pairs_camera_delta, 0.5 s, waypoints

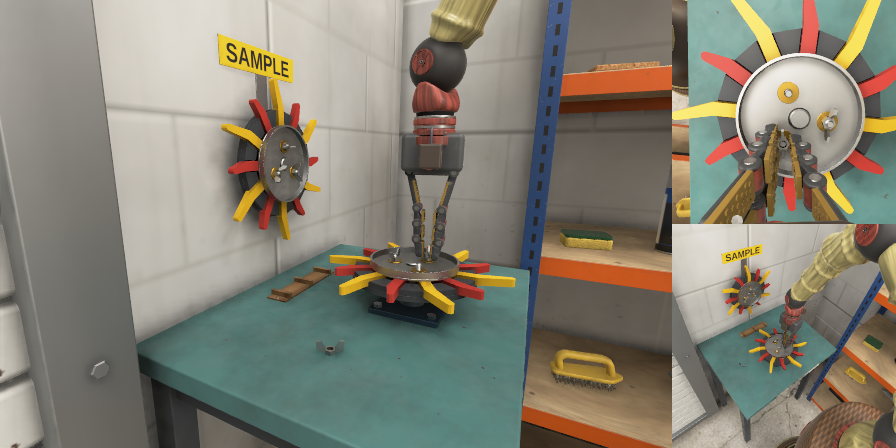R 152 35 595, 0 98 20, -94 -7 33, 11. Base. Camera 260, 0 -98 -21

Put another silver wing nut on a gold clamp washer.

position x=+1 y=+1 z=+1 rotation rx=+0.0 ry=+54.8 rz=+11.5 grip=-11 | base forward=+0 left=+0 turn_left=+0.0
